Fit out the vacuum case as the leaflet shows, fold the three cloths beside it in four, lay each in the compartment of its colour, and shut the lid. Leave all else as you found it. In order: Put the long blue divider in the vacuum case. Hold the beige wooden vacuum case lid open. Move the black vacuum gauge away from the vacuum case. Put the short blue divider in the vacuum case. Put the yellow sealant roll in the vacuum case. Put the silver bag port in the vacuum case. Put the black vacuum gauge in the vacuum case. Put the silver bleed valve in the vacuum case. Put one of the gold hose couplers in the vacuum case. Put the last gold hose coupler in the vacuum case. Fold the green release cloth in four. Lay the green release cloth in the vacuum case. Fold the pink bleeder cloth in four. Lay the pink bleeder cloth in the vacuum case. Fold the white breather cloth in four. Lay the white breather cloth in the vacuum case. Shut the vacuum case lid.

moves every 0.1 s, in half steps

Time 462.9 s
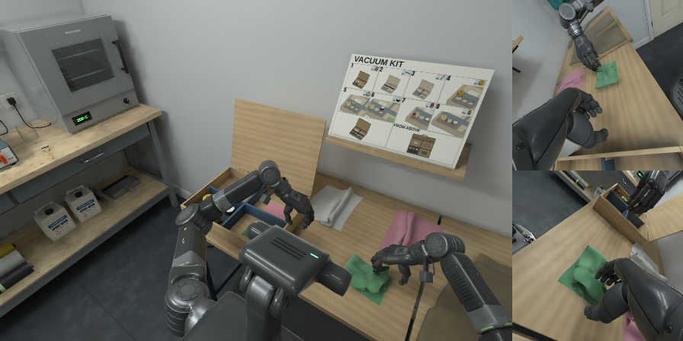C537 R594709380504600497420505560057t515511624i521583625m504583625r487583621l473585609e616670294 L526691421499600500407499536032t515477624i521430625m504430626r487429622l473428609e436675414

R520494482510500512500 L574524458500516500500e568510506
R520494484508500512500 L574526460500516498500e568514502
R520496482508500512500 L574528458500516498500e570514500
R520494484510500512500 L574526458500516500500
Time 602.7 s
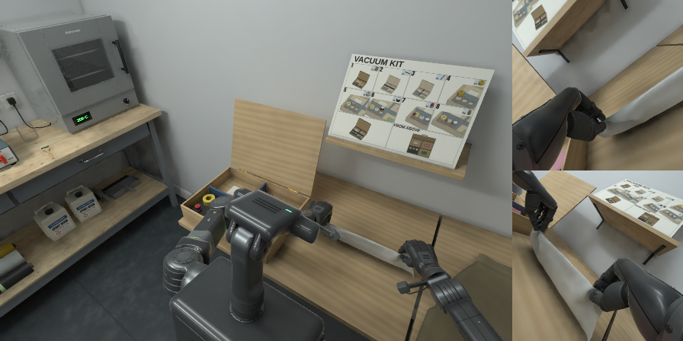C537 R608700394502581558502442581000t515537625i519551626m503549625r487547622l472549609e610666270 L553701434522592533446540426000t516463625i522449626m503450626r488453622l472451609e458684434

hold
L498498500
hold
hold
R496498500
hold
hold
R496496500
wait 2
R492502492498500500500 L492502492498500500500
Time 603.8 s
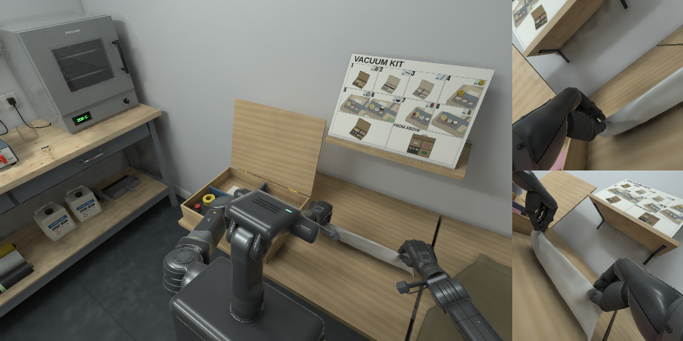C537 R608700395502581558502442581000t515537625i519551626m503549625r487547622l472549609e610666270 L553702434522592533446540426000t516463625i522449626m503450626r488453622l472451609e458684434

R486508486496502500500 L488506486496500502500
R484510482494504500500 L484508484494498504500
R484508484494504500500 L484508484494498504500
R486506484494504500500 L486508484494500504500e498498500
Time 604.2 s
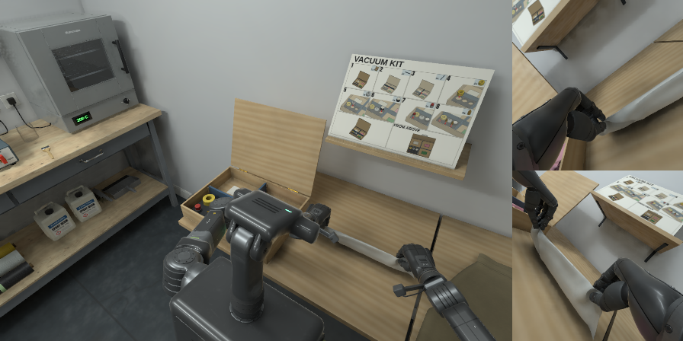C537 R605702391502583555504445583000t515537625i519551626m503549625r487547622l472549609e609667267 L551703431520593530445536424000t516463625i522449626m503450626r488453622l472451609e458685434

R486508484492504500500 L486508484494500504500e498498502
R484512482488508502500 L484510484494500504500e498502500
R482518482484514502500 L484516480492500506500
R482518482480516502500 L484518480490500508500
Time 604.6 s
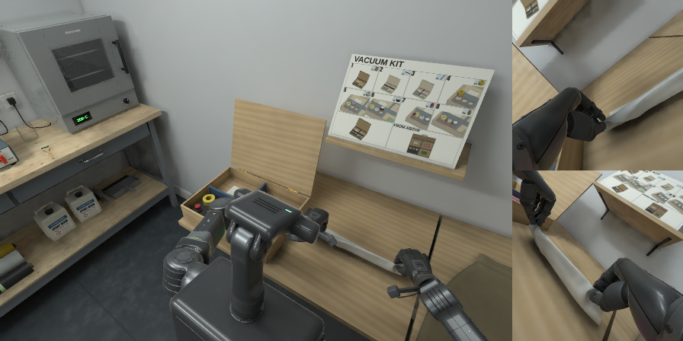C537 R603706388505587548510451587000t515537625i519551626m503549625r487547622l472549609e609667266 L548706428517595525444531423000t516463625i522449626m503450626r488453622l472451609e457686434

R482518482480518502500 L484520480488500508500
R484516482482518502500 L484520480488500508500
R482518482482518502500 L482518480490500506500
R484516484482518504500 L484516484492500506500
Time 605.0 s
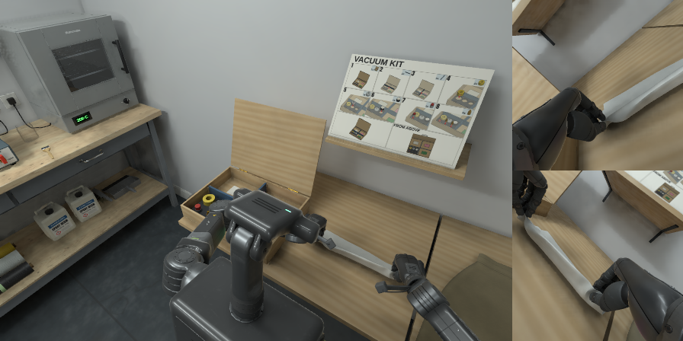C537 R600710383508593535522464591000t515537625i519551626m503549625r487547622l472549609e609668268 L545711423512598518443521421000t516463625i522449626m503450626r488453622l472451609e457688433

R486514486482518504500 L486514486492500506500
R488512486484518504500 L488514486492500506500
R490512486484520504500 L488514486492500506500
R488512486484520504500 L486514486492500506500
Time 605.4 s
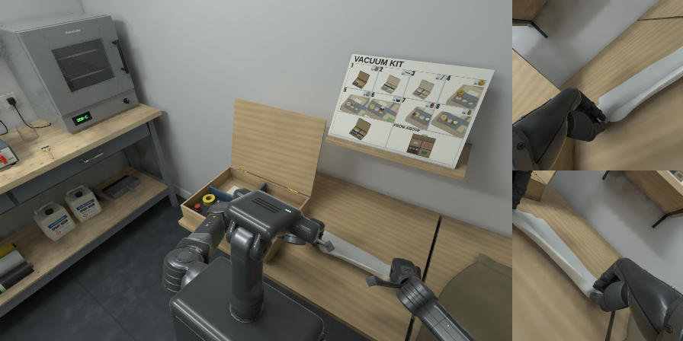C537 R598714380509597523536476590000t515537625i519551626m503549625r487547622l472549609e610669272 L542715420507599512442514420000t516463625i522449626m503450626r488453622l472451609e457690433

R488512488486518506500 L486512486492500504500
R488512490486516506500 L488512488492500504500
R490510490488514504500 L490512490494500504500
R492508492488512504500 L492510492494500504500
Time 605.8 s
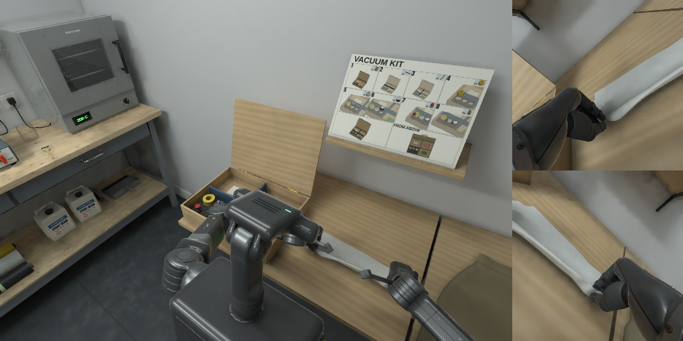C537 R596717377507599512547486587000t515537625i519551626m503549625r487547622l472549609e611670276 L540718417504600507441508419000t516463625i522449626m503450626r488453622l472451609e456691432

R492508492490510504500 L492508492494500504500
R494504494494506502500 L494504496
L496500498
hold
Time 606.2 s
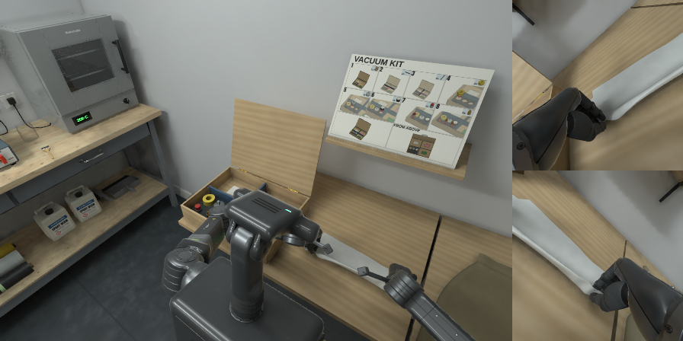C537 R595718376505600507552491585000t515537625i519551626m503549625r487547622l472549609e612671278 L539719416502600504441505419000t516463625i522449626m503450626r488453622l472451609e456692432

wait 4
R500498500
hold
hold
R498498500
hold
hold
R496496498t503522492i501487495m501496498r500502500l499503500 L496498498t501478492i498512495m501504497r500498500l500498500e502492502
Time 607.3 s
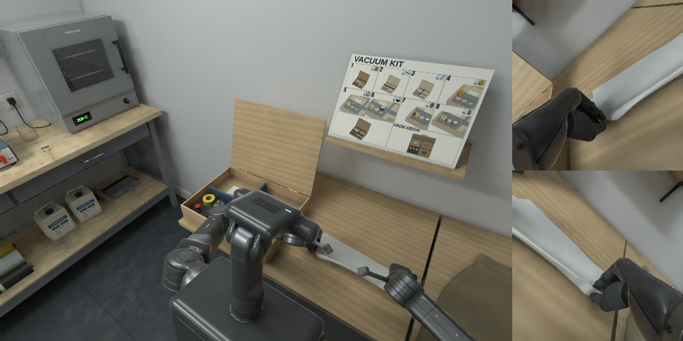C537 R595718376505600507551491585000t515537625i519551626m503549625r487547622l472549609e612671278 L539719416502600504441505419000t516463625i522449626m503450626r488453622l472451609e456692432

R494496496t501507496i502501499m501507500r499512501l498510501 L496496496t500493496i499498499m501493499r499489501l498490501
Rt500491499i502515501m500519500r500521501l499521501 L496496496t499510499i499484500m501480501r499476502l499479501
R496496496t500484500i501522500m500522500r500524501l500522500 Lt499516500i500480500m500478501r499474501l500478500
Rt499481501i500521499m500518500r501514499 Lt499519501i500481499m500484499r501484499l501486499
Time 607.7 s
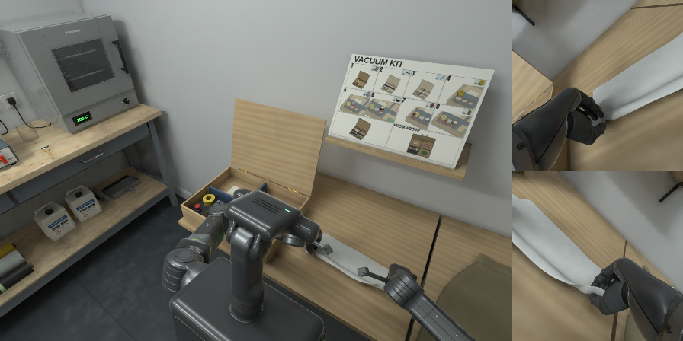C537 R595718376505600507551491585017t515531624i521563626m504565625r487566623l471567610e612671278 L539719416502600504441505419019t515469623i521437626m504434626r486433624l471433610e456691432

Rt500489501i500510499m500508500r501507499l501508499 Lt499511501i500490499m500493499l501492499
Lt500504500m500499499
Rl501502500 Li500500501l501497500
Rt500501500
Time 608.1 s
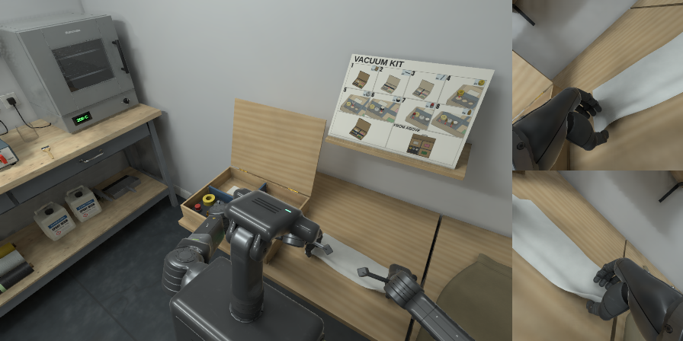C537 R595718376505600507551491585037t515520625i521573625m504573625r488573622l472575609e612671278 L539719416502600504441505419038t515480624i521427625m504427625r488427622l472425609e456691432

Li500501500
hold
hold
R498488502e498504500 L498488498e502512488
R496470500e490510498 L498470498e502524470
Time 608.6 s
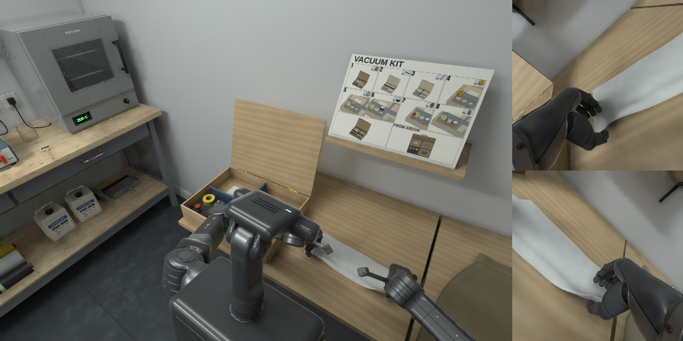C537 R595717376505600507551491585036t515521625i521573625m504573625r488573622l472575609e611671278 L539718416502600504441505419037t515479624i521428625m504427625r488427622l473425609e456692431

R496454498e484508496 L498454498e502522456
R498496498e502488500 L498496504
L498494502500500500500
hold
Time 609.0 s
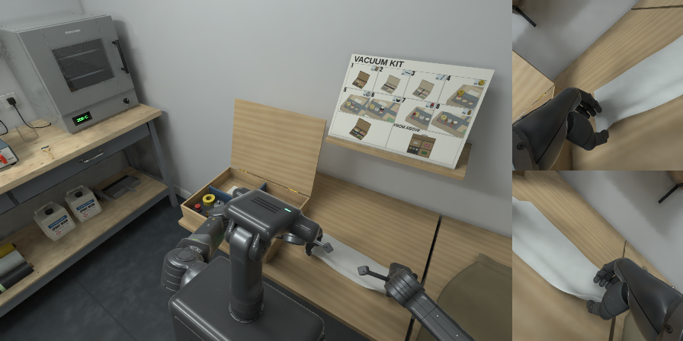C537 R595717376505600507551491585036t515521625i521573625m504573625r488573622l472575609e611671278 L539717416502600504441505419037t515479624i521428625m504427625r488427622l473425609e456692431

hold
L498496500
R498496500
R504492498500494500500t500495500i500505500m500505500r500505500l500505500 L502494500500506500500t500505500i500494500m500494500r500494500l500494500
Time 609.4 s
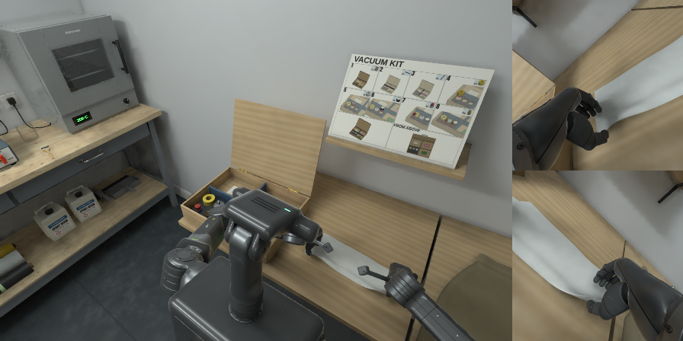C537 R595717376505600507551491585036t515521625i521573625m504573625r488573622l472575609e611671278 L539717416502600505441505419037t515479624i521428625m504427625r488427622l473425609e456692431

R516480496498484500500t500489500i500510500m500511500r500511500l500510500 L512488496500518500500t500510500i500489500m500489500r500489500l500492500
R526472494496478500500i500510500 L520482494500528500500
R530468494496474500500 L522478494500532502500l500495500
R530468494498472502500l500502500 L522478494498534502500l500496500
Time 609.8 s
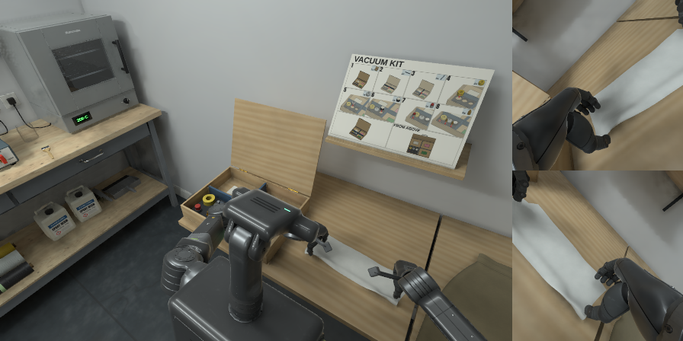C537 R599712375504600506539493592057t515511625i521583625m504583625r488583622l472585609e611668273 L543714415502600504428504430057t515489624i521417625m504417625r488416622l472416609e456689432

R530468494498472502500 L522478494498534500500
R530468494498472500500 L522480494498534500500l500499500
R528468492496474500500 L522480494500532500500
R530468492496474500500 L524480494498532502500
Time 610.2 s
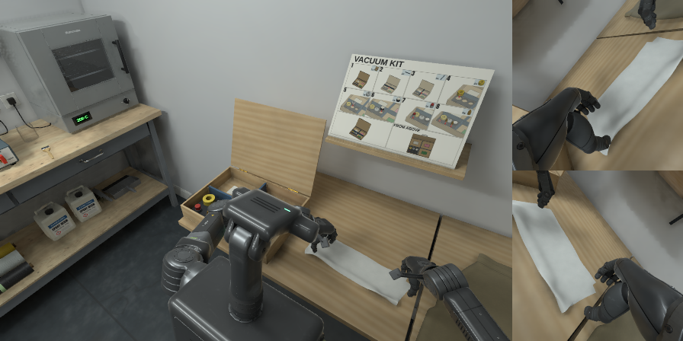C537 R606706373502600504520495598058t515510625i521583625m504583625r488583622l472586610e610665270 L548710414501600503414503450058t515490624i521417625m504417625r488416622l472414609e457687433

R530468492496472500500 L524480492498532502500
R530470492496472500500 L524478492498534500500
R530470494498474502500 L522478492500534500500
R530468494498474502500 L520480494500532502500
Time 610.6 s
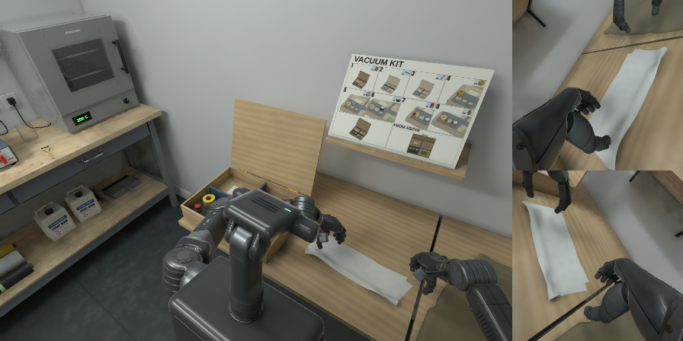C537 R613700372501600502500498600058t515510625i521583625m504583625r488583622l472586610e610664270 L553706412501600502404501472058t515490624i521417625m504417625r488416622l472414609e460684433

R530468492496472500500 L522480494498532502500
R524474494496476500500 L518482494498526500500
R510486498 L508490496500514500500
hold
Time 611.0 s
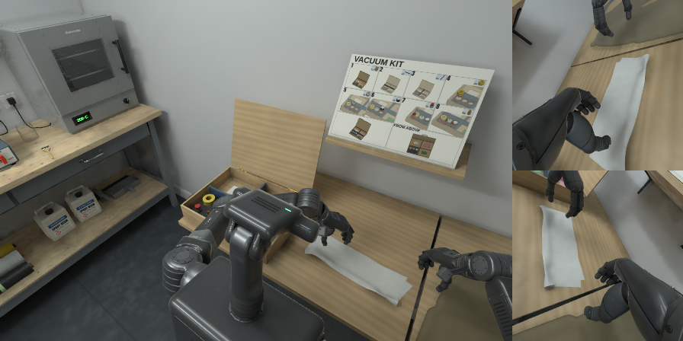C537 R618695371500600500485500599058t515510625i521583625m504583625r488583622l472586610e611663273 L557703411499600501401500490058t515490624i521417625m504417625r488416622l472414609e463681433

hold
hold
hold
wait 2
L496500502
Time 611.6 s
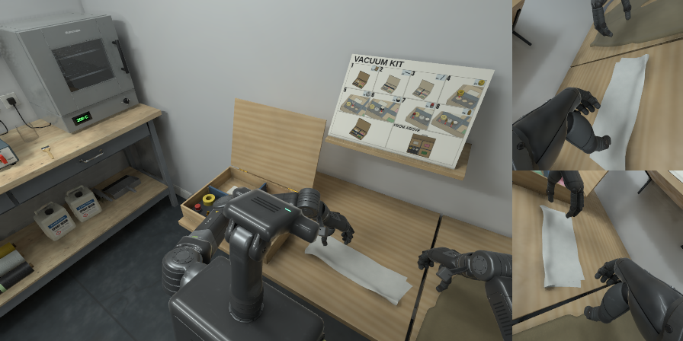C537 R618695371500600500485500599058t515510625i521583625m504583625r488583622l472586610e611663273 L557703411500600501401500490058t515490624i521417625m504417625r488416622l472414609e463682433

hold
hold
hold
R498498500 L498500498e498494502
R498500500e498488498 Le496490498
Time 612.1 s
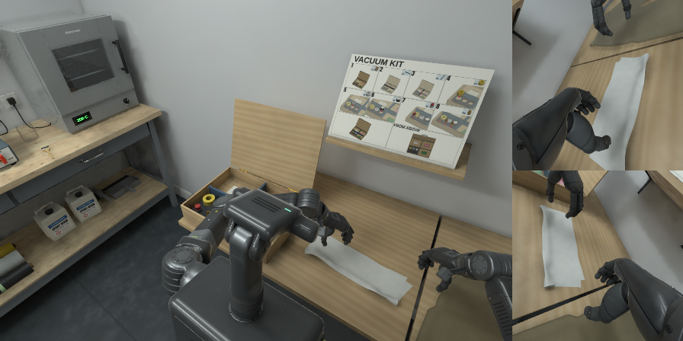C537 R618696371500600500485500599058t515510625i521583625m504583625r488583622l472586610e611663273 L557704411500600501401500490058t515490624i521417625m504417625r488416622l472414609e462681433

Re496480496 L498500500e494488494
Re494476496 Le490484488
Re494474498 Le488480486
Re494470498 Le488476484
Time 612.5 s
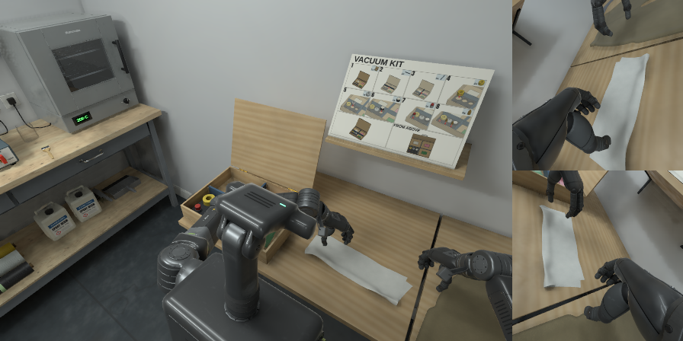C537 R618695371500600500485500599058t515510625i521583625m504583625r488583622l472586610e610658272 L557703411500600501401500490058t515490624i521417625m504417625r488416622l472414609e461678431

Re494470498 L496500500e490478486
R498498500e494472498 L498498500e490480486
Re496478498 Le492482488
R498494498e496482498 L498496498e496484492
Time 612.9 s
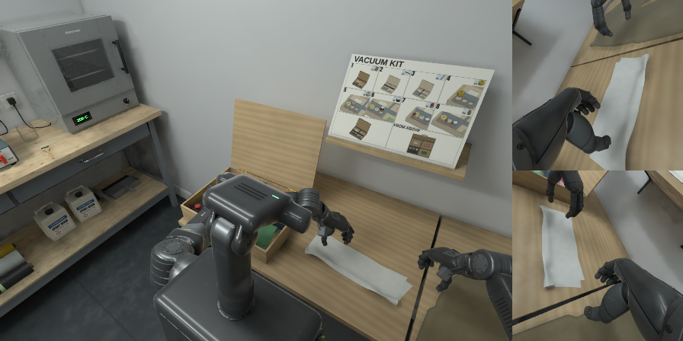C537 R618695371500600500485500599058t515510625i521583625m504583625r488583622l472586610e609652272 L557704411499600501401500490058t515490624i521417625m504417625r488416622l472414609e459673428

Re498490498 L496498500e498492496
R498496500
hold
R496496500
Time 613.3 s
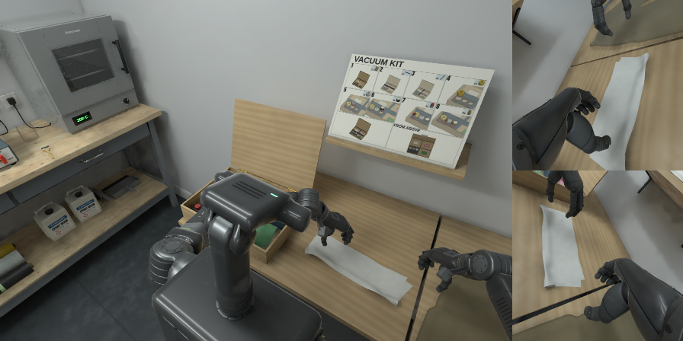C537 R618696371500600500485500599058t515510625i521583625m504583625r488583622l472586610e608651271 L557704411499600501401500490058t515490624i521417625m504417625r488416622l472414609e458672428

hold
hold
R504498498502490498500 L510504492500514498500
R512500498502482500500 L522510486500530498500
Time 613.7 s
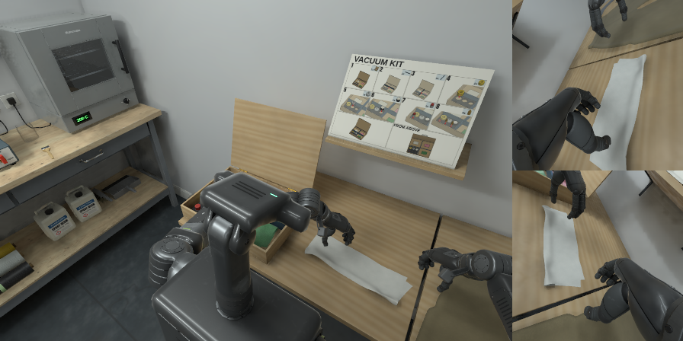C537 R619696371501600501481499598058t515510625i521583625m504583625r488583622l472586610e608651271 L558704410500600501400500496058t515490624i521417625m504417625r488416622l472414609e459672428

R516500498500478500500 L526514484498536500500
R514500498500478500500 L526512486500536500500
R512502496500480500500 L524512486500536500500
R512500496500480500500 L524512484500536500500
